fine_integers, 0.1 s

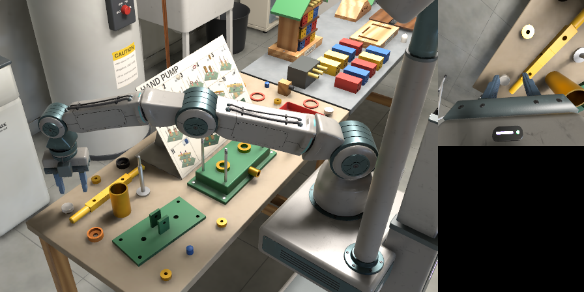R 650 410 64, 1 0 -100, -70 -71 0, 50. Base. Camera -269 920 965, 49 -62 -61, -78 -63 0
65032,40968,6417,29056,-11905,108,4973,0,0,0

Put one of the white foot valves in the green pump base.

63966,42158,6885,29920,-9541,102,4973,-1,0,1
